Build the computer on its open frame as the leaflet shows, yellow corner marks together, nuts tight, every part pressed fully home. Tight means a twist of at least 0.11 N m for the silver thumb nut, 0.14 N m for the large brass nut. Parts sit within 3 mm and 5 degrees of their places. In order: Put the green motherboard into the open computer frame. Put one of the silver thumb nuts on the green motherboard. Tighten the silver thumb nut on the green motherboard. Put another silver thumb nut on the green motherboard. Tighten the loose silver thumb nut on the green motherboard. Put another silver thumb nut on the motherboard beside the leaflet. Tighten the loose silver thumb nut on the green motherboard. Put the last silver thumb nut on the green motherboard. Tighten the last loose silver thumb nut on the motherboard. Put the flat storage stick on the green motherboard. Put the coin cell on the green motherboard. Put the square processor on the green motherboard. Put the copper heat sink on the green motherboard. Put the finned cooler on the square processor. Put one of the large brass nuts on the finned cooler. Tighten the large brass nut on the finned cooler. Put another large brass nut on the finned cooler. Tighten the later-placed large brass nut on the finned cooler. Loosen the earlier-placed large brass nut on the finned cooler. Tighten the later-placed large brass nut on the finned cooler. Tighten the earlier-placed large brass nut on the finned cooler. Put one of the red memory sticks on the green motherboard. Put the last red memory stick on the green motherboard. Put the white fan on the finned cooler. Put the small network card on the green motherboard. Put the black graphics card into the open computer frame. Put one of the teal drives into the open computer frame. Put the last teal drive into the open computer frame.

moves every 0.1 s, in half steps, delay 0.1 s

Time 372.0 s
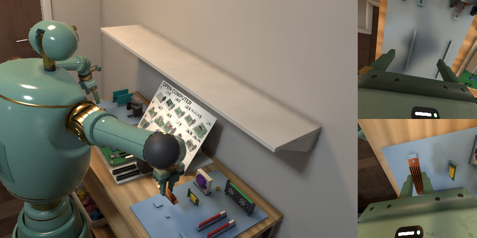C532 R514714467502600496576501565024e504619405 L411713620521596516564499423110e326666602

R476474596
R474476592
R472476591500502500500
R466484582499504498500
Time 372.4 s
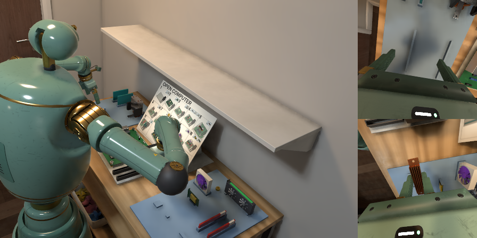C532 R508708487501600497577501564024e513648413 L411713620521597516564499423110e326666602

R459492575501504497500
R454494568502504499500
R452492564500506500500
R455492565500506500500
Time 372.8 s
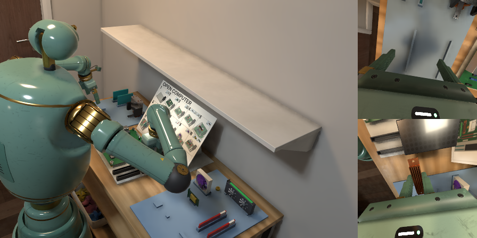C532 R499706504502600497579500562024e518667433 L411713620521597516564499423110e326666602

R455492565500506500500
R455492565501506502500
R454494563501506502500
R447502562e492514589
